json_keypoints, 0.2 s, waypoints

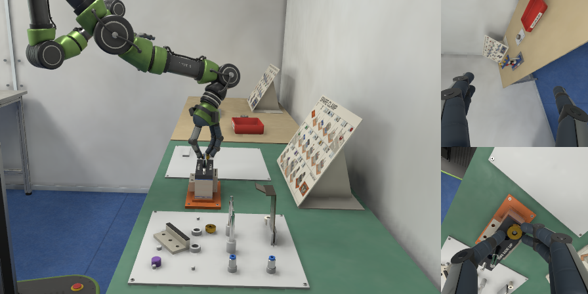R 583 -221 918, 0 0 -100, 89 46 0, 25, tips 0 -24 145, 12 19 146, -12 19 146. L 468 490 1169, 71 50 -50, -41 -28 -87, 126, tips 0 75 145, 12 -74 147, -12 -74 147. Base. Camera 297 -1366 1282, 27 92 -28, 96 -27 4
{"right": {"points": [583.1, -220.5, 1038.1, 562.9, -231.1, 918.1, 603.2, -210.1, 918.1], "thumb": [0.0, -24.0, 144.6], "index": [11.5, 18.6, 146.0], "middle": [-11.5, 18.6, 146.0]}, "left": {"points": [383.1, 430.7, 1229.0, 438.7, 469.8, 1106.0, 498.2, 511.1, 1232.9], "thumb": [0.0, 75.2, 145.4], "index": [11.5, -74.1, 146.5], "middle": [-11.5, -74.1, 146.5]}, "base": [0.0, 0.0, 0.000]}

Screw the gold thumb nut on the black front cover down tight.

{"right": {"points": [582.7, -220.0, 1039.3, 568.2, -239.0, 919.4, 596.9, -201.2, 919.3], "thumb": [0.0, -22.8, 144.5], "index": [11.5, 22.2, 146.1], "middle": [-11.5, 22.5, 146.5]}, "left": {"points": [383.3, 430.8, 1229.0, 438.9, 469.9, 1106.1, 498.4, 511.1, 1232.9]}, "base": [0.1, -0.1, 0.000]}
